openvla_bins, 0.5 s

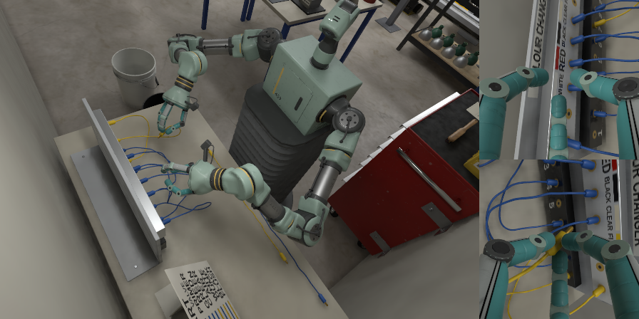R -256 -104 951, -43 89 13, -83 -34 -44, 11, tips 0 -13 146, 11 6 145, -13 8 147. L -199 43 800, -91 -6 42, 39 -48 78, 27, tips 0 22 146, 19 -10 147, -18 -11 147. Base. Camera 1018, 20 -53 -83

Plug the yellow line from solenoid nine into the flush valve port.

92 132 132 115 168 189 13 128 128 128 128 128 128 128 128 128 128 128 128 128 128 128 48 128 128 128 128 128 128 128 128 128 128 128 128
